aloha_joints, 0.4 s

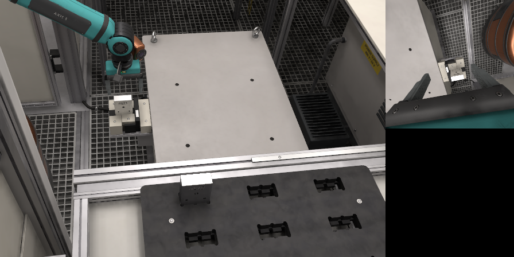R joints 2 8 117 0 55 -93, 666 -22 721, 0 0 -100, -100 -1 0, 98. Camera 684 -1109 1795, 14 63 -76, 99 -15 6
[0.037, 0.138, 2.040, 0.002, 0.961, -1.617, 0.89]

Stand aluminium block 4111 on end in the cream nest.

done
